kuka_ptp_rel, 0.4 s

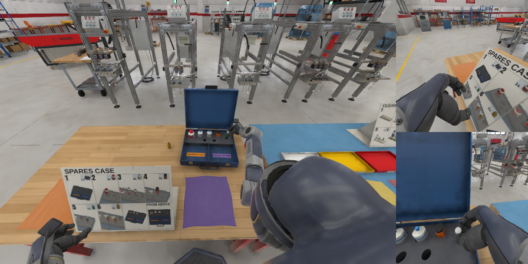R joints 54 34 -7 61 33 -49 12, 556 -580 93, 53 29 -80, 55 -84 6, 9, tips 14 34 124, 24 59 125, 6 57 125, -10 43 56, -22 42 50. L joints 12 -16 -15 143 -19 -79 64, 380 215 208, 47 -33 -82, -57 -82 0, 39, tips 15 -20 124, 24 -74 126, 6 -74 125, -10 -40 66, -22 -39 59. Torso joints 636. Base. Head -32 42. Camera 103 -46 704, 63 -39 -67, -53 -85 0

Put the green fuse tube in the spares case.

R: PTP_REL {A1 -0.04, A2 -0.07, A3 0.02, A4 -0.42, A5 0.20, A6 0.42, A7 -0.34}
R: GRIP(0.0)
R: SET_index({index_x 0.8, index_y 1.3, index_z 0.9})
L: GRIP(38.9)
